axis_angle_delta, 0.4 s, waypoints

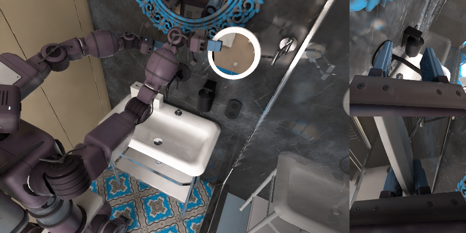R 702 -464 1513, 12 -99 5, 99 11 -8, 21. L 823 -147 1350, 43 -88 -20, -90 -44 0, 50. Camera -47 -605 1866, 64 25 -72, 43 -90 7

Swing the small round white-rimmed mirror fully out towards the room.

right position: -3.2 -1.5 0.0; rotation: 0.05 -0.05 1.00 10.8; gripper: 0.0
left position: 0.0 0.0 0.0
